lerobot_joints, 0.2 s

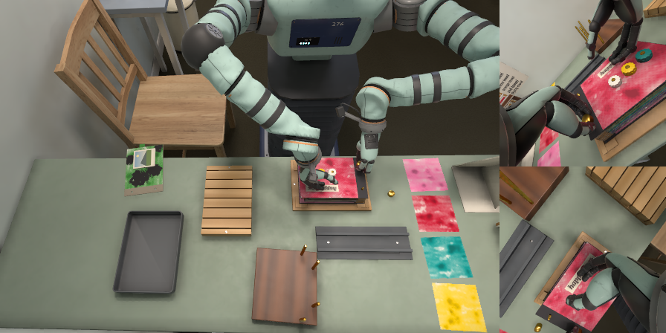R joints 127 44 -118 97 136 -46 172, 550 -2 91, 18 80 -57, -13 -55 -82, 36, tips 13 15 105, 20 63 105, 5 64 105. L joints 105 57 -92 129 81 -96 136, 480 98 72, -1 0 -100, -100 -7 1, 13, tips 13 -26 105, 20 -51 106, 5 -52 105. Torso joints 150. Base. Camera 892 -164 883, -45 -6 -89, -2 100 -5
{"right_j1.pos": 126.7, "right_j2.pos": 44.2, "right_j3.pos": -117.6, "right_j4.pos": 96.8, "right_j5.pos": 136.4, "right_j6.pos": -45.7, "right_j7.pos": 172.2, "right_grip.pos": 45, "right_thumb_x.pos": 12.9, "right_thumb_y.pos": 14.9, "right_thumb_z.pos": 104.9, "right_index_x.pos": 19.8, "right_index_y.pos": 63.4, "right_index_z.pos": 105.3, "right_middle_x.pos": 5.3, "right_middle_y.pos": 64.0, "right_middle_z.pos": 105.3, "left_j1.pos": 105.3, "left_j2.pos": 57.1, "left_j3.pos": -91.9, "left_j4.pos": 129.5, "left_j5.pos": 81.3, "left_j6.pos": -96.1, "left_j7.pos": 136.4, "left_grip.pos": 16, "left_thumb_x.pos": 12.6, "left_thumb_y.pos": -26.1, "left_thumb_z.pos": 105.0, "left_index_x.pos": 20.3, "left_index_y.pos": -50.7, "left_index_z.pos": 105.6, "left_middle_x.pos": 5.3, "left_middle_y.pos": -52.1, "left_middle_z.pos": 105.3, "t1.pos": 150.4, "forward.pos": 0.0, "left.pos": 0.0, "turn_left.pos": 0.0}

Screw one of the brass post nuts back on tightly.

{"right_j1.pos": 126.3, "right_j2.pos": 44.2, "right_j3.pos": -117.6, "right_j4.pos": 96.8, "right_j5.pos": 136.0, "right_j6.pos": -45.1, "right_j7.pos": 171.9, "right_grip.pos": 50, "right_thumb_x.pos": 12.9, "right_thumb_y.pos": 15.4, "right_thumb_z.pos": 104.8, "right_index_x.pos": 19.8, "right_index_y.pos": 63.6, "right_index_z.pos": 105.4, "right_middle_x.pos": 5.6, "right_middle_y.pos": 72.7, "right_middle_z.pos": 106.3, "left_j1.pos": 99.0, "left_j2.pos": 65.7, "left_j3.pos": -87.5, "left_j4.pos": 129.9, "left_j5.pos": 71.2, "left_j6.pos": -71.8, "left_j7.pos": 96.2, "left_grip.pos": 0, "left_thumb_x.pos": 13.0, "left_thumb_y.pos": -37.1, "left_thumb_z.pos": 101.5, "left_index_x.pos": 19.2, "left_index_y.pos": -48.4, "left_index_z.pos": 104.1, "left_middle_x.pos": 5.3, "left_middle_y.pos": -47.5, "left_middle_z.pos": 103.4, "t1.pos": 150.5, "forward.pos": 0.0, "left.pos": 0.0, "turn_left.pos": 0.0}
